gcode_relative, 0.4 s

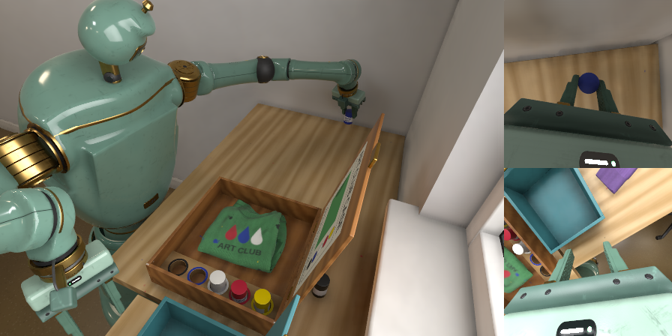R 447 -345 163, 23 -5 -97, -22 -97 0, 55. L 539 696 87, 10 42 -90, 97 -23 0, 33. Base. Camera 778 -419 672, -40 67 -63, 85 53 1

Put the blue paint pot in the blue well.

T2 G91 G1 X-3.4 Y-29.2 Z17.1 A-0.1 B0.2 C-8.7 S23.5
